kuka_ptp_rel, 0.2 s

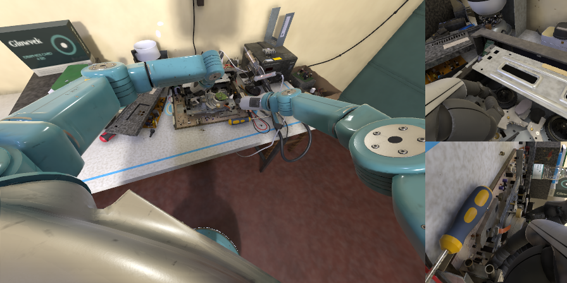R joints 99 -10 -133 35 -162 -24 -151, 702 127 49, 71 28 -64, -37 93 0, 11, tips 15 35 124, 22 59 125, 4 63 125. L joints 87 37 -80 79 47 -94 154, 665 310 58, 46 -15 -87, 19 -94 27, 0, tips 33 -78 94, 29 -113 120, 5 -40 64. Torso joints 184. Camera 186 33 484, 50 26 -83, 45 -89 0

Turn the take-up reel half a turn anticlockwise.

R: PTP_REL {A1 -0.08, A2 -0.11, A3 -0.08, A4 -0.26, A5 -0.02, A6 -0.13, A7 0.09}
R: GRIP(0.0)
L: PTP_REL {A1 0.08, A2 -1.50, A3 0.05, A4 -1.46, A5 -0.19, A6 -0.07, A7 -0.02}
